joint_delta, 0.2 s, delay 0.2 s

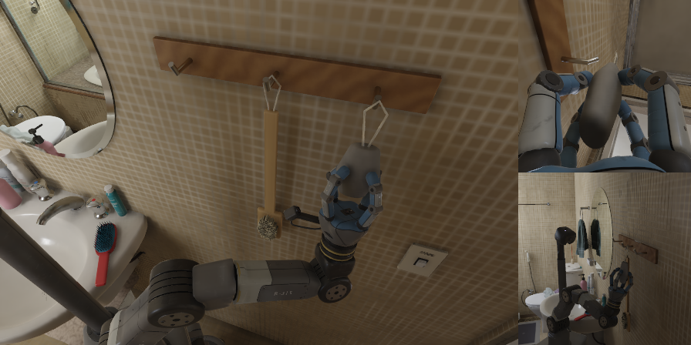R joints 17 28 78 -16 -97 103, 480 -71 1451, 21 22 95, 2 -98 22, 37, tips 0 -24 122, 26 0 123, 0 26 123, -25 0 123. Torso joints 180. Camera 214 -292 1781, 29 63 -72, 90 -44 -2

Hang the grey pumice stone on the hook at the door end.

R480515472504518485485t500512495i480501491m501480491r519501492
